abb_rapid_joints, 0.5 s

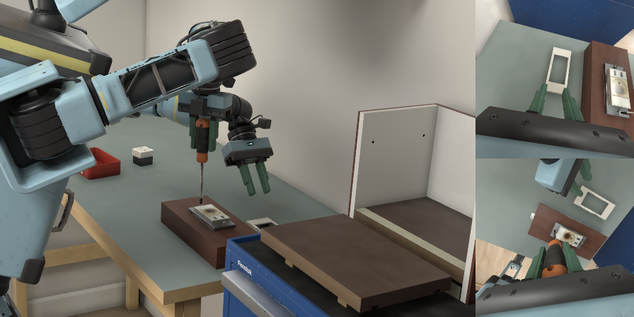R joints 130 2 -104 91 -68 77 34, 413 62 209, 0 -1 -100, 76 -65 0, 33. L joints 80 34 -67 86 -90 62 -38, 559 79 86, 12 -63 -77, -98 -18 0, 30. Torso joints 470. Base. Camera -88 -1563 728, 32 90 -31, 95 -32 5
T_ROB_R: MoveAbsJ [129.6,1.9,-104.2,90.9,-68.1,77.5,34.4], vmax, fine, tool0;
T_ROB_R: g_MoveTo 32.7;
T_ROB_L: MoveAbsJ [80.3,33.8,-67.0,86.0,-90.0,61.5,-38.1], vmax, fine, tool0;
T_ROB_L: g_MoveTo 29.9;
Set_torso [469.6];
Set_base [0.0,0.0,0.0];

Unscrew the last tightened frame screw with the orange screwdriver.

T_ROB_R: MoveAbsJ [136.7,0.3,-112.0,91.3,-59.8,70.3,98.8], vmax, fine, tool0;
T_ROB_R: g_MoveTo 0.0;
T_ROB_L: MoveAbsJ [80.4,33.8,-66.9,86.1,-90.1,61.5,-38.0], vmax, fine, tool0;
